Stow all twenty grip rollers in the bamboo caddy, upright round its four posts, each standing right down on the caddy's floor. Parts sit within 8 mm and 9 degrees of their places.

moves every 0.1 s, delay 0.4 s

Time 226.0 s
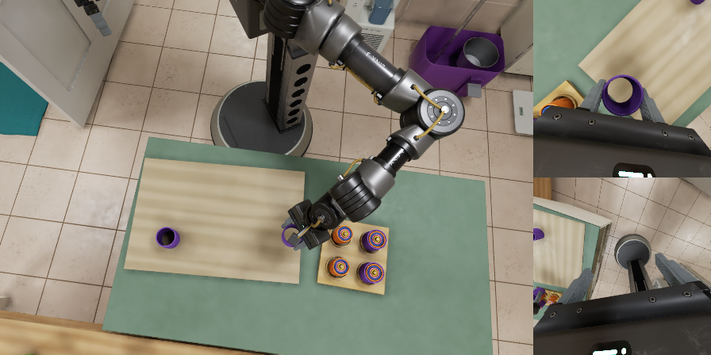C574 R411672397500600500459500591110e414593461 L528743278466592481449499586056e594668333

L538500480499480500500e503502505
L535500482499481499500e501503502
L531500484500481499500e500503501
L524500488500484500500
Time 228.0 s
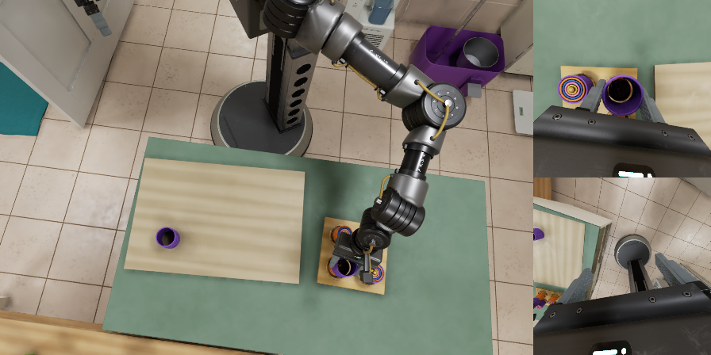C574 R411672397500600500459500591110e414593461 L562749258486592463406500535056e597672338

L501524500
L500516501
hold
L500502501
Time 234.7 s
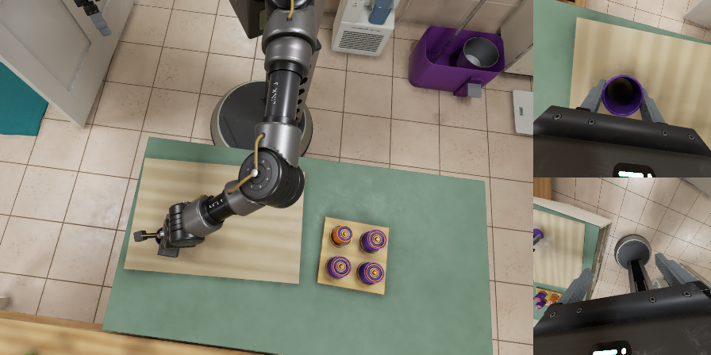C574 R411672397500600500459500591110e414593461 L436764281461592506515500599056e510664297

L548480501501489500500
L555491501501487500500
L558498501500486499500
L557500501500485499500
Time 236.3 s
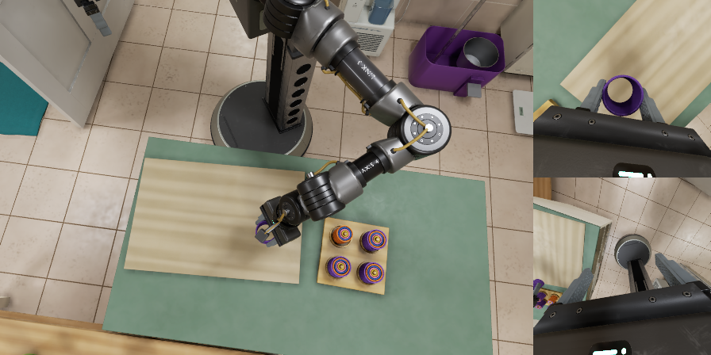C574 R411672397500600500459500591110e414593461 L511743281465592482453499588056e584665322

L558501501500485499500e521498535
L556500501500486499500e518498533
L553500502500486499500e515497530
L546500502500486500500e511500525
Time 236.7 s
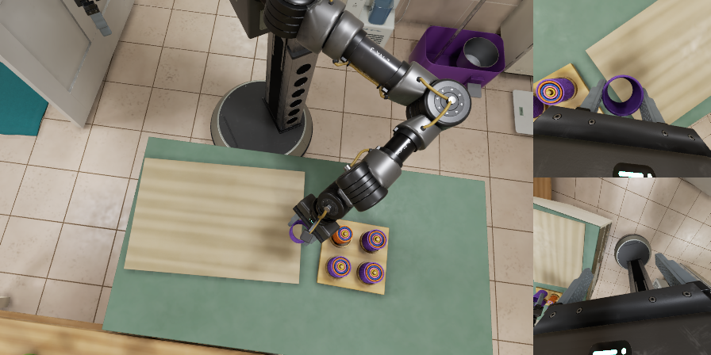C574 R412672397500600500459500591110e413593461 L534744281470592475436499577056e597667338

L535500501500487500500
L524501500500490500500
L513500500
L504500500500498499500
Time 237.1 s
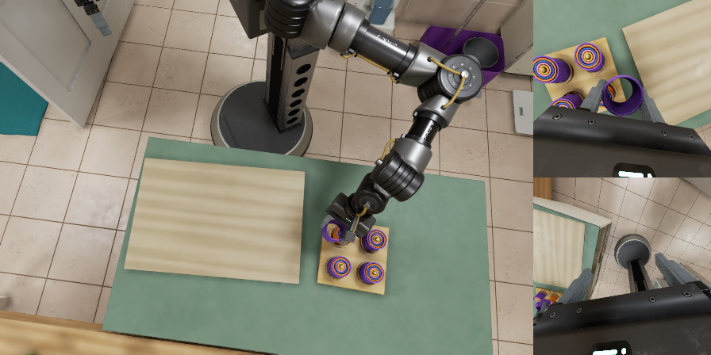C574 R411672397500600500459500591110e414593461 L557744282476592470421499562056e605667352

L500500500
hold
hold
hold
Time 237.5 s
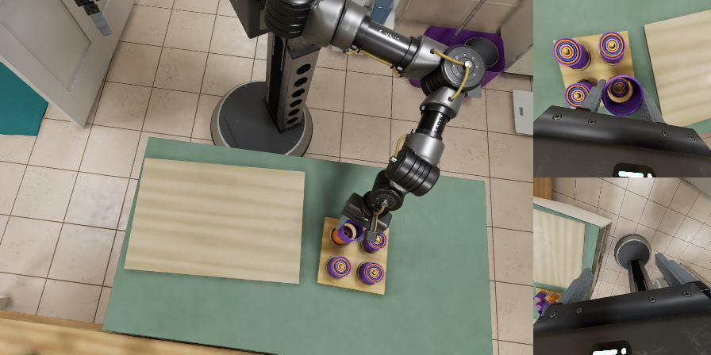C574 R411672397500600500459500591110e413593461 L566744282479592467415499552056e607667357

L499508500
L498516500
L499518500
L500516500
L501517501
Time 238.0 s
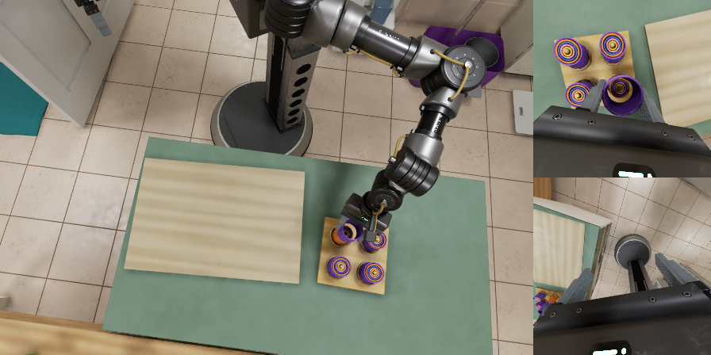C574 R411672397500600500459500591110e413593461 L566744282480592467415500552056e607666357

L500520501e498516502
L500525500
L500529500
L500524500
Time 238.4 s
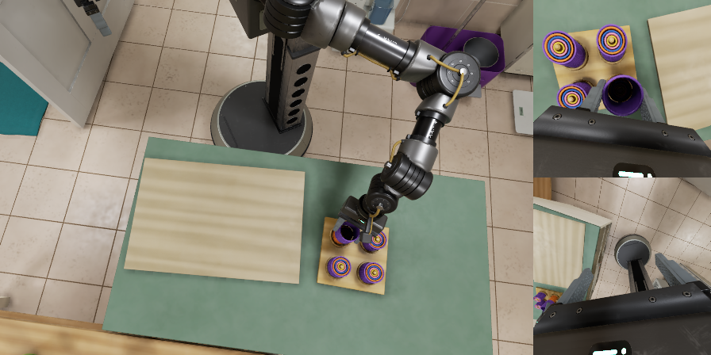C574 R411672397500600500459500591110e413593461 L566752281480592467415500552056e607670357

L500516500
L500507500
hold
L500501502
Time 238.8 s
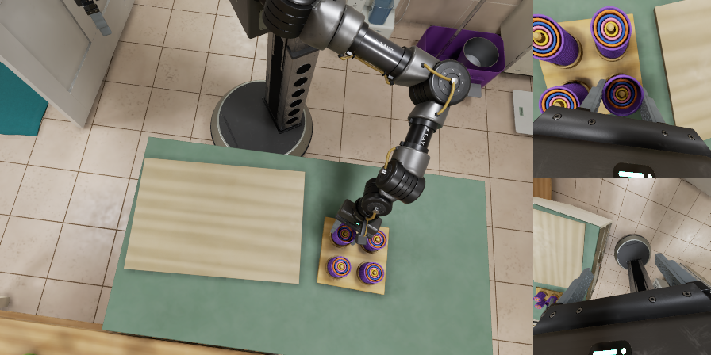C574 R411672397500600500459500591110e414593461 L566762282480592468415500552056e605677356

hold
hold
L500501500500500500514
L500501500500500500512
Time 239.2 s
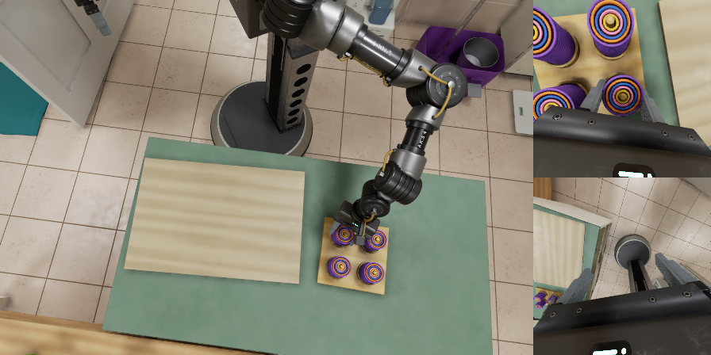C574 R411672397500600500459500591110e414593461 L566765281480592467415500552056e605679356

hold
hold
hold
hold
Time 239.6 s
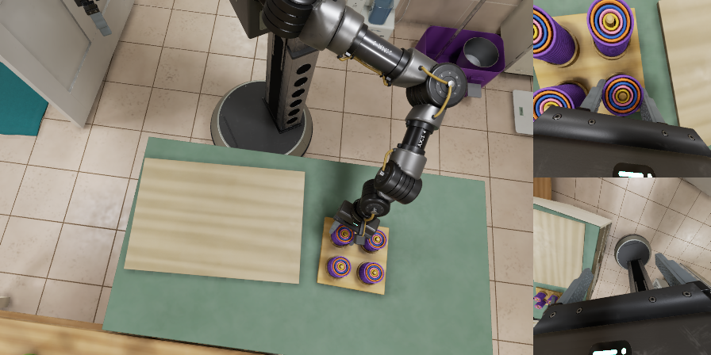C574 R411672397500600500459500591110e414593461 L566765282480592467414500552063e605679357

hold
hold
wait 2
L501499500
hold
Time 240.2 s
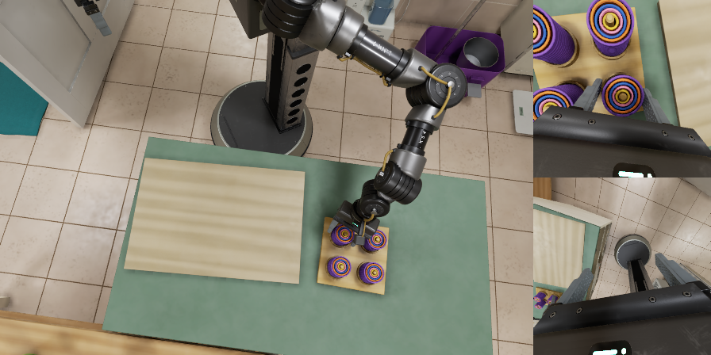C574 R411672397500600500459500591110e414593461 L566765281480592467415500552068e605679357

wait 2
L500488500
L500475500e504486501
L500462501e505479501
L499455503500500500540e506475503
L496454511500500500540e507472507
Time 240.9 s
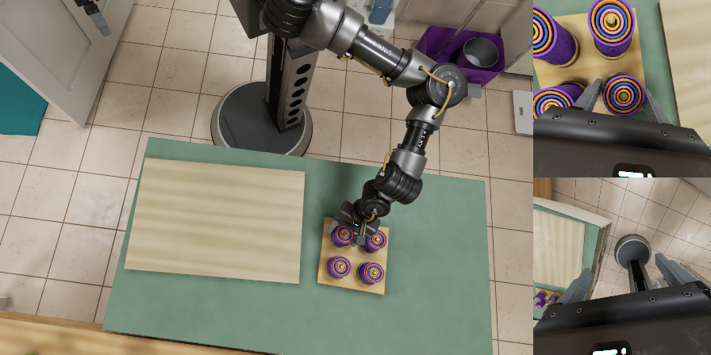C574 R411672397500600500459500591110e414593461 L566765281480592467415500552068e605679357

L492458522500500500540e508475514
L489467530500500500535e509482521
L488477533
L490486528
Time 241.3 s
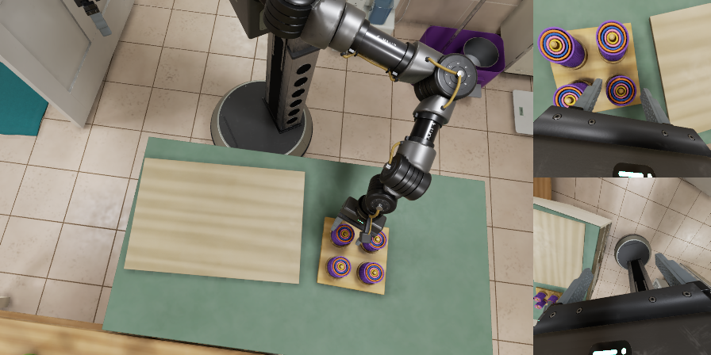C574 R411672397500600500459500591110e414593461 L566751282480592467414500552068e607671358

L493492520
L496497511
hold
hold
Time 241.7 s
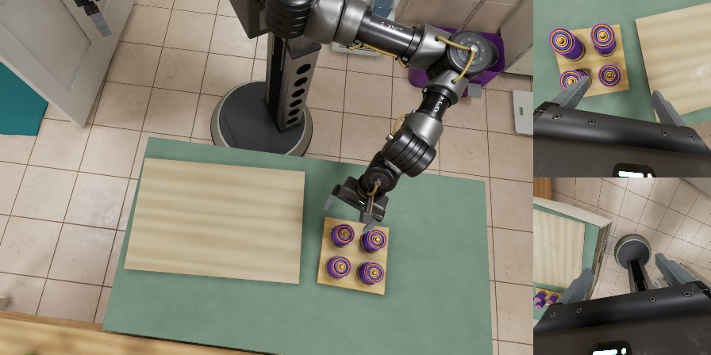C574 R411672397500600500459500591110e414593461 L562737292480592466414501552110e610663365

hold
hold
hold
hold
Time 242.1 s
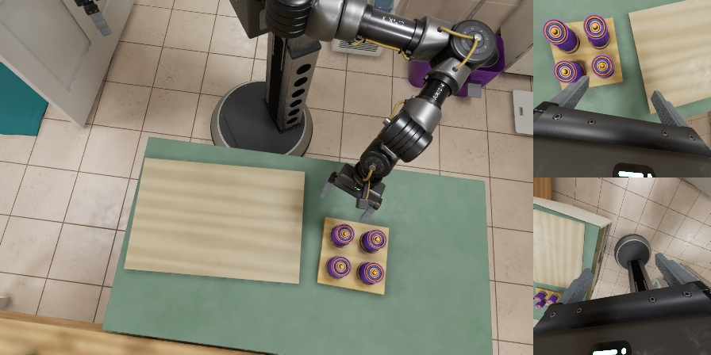C574 R411672397500600500459500591110e414593461 L560735298480592467414500552110e611661368

hold
hold
hold
hold
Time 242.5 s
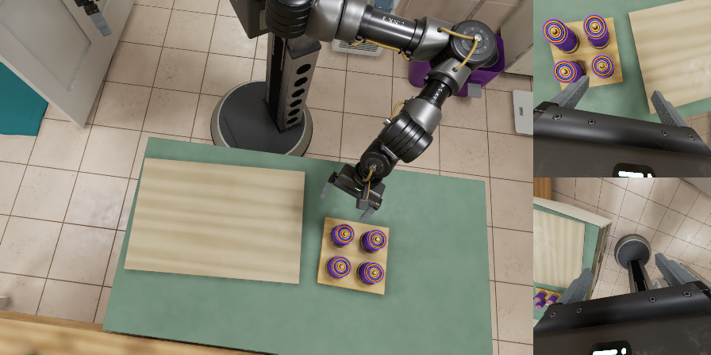C574 R411672397500600500459500591110e414593461 L560735298480592467414500552110e611661368

hold
hold
hold
hold
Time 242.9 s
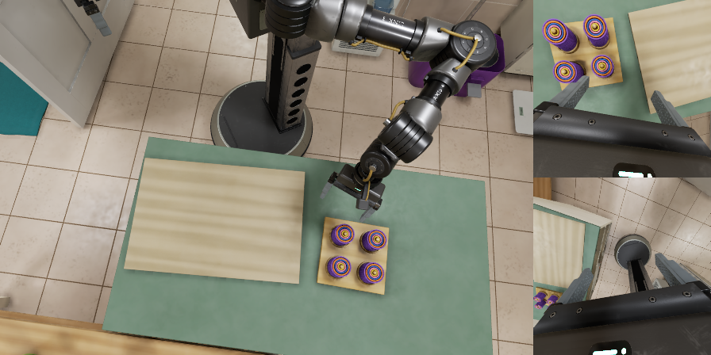C574 R411672397500600500459500591110e414593461 L560735298480592467414500552110e611661368

done
